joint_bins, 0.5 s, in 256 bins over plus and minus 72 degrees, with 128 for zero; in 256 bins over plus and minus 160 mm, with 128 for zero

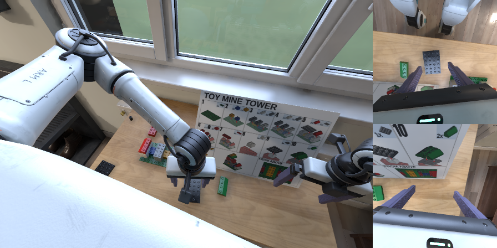R joints 66 60 -86 112 -107 80 -126, 398 -272 66, 0 0 -100, 0 -100 0, 128. L joints 88 23 -117 124 -109 69 -55, 287 76 57, 0 1 -100, -34 94 1, 86. Torso joints 394. Base. Head 22 52. Camera 140 28 591, 57 23 -79, 38 -93 0

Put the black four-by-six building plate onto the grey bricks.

128 128 128 128 128 128 128 255 126 124 127 125 126 127 125 172 128 128 128 128 128 128
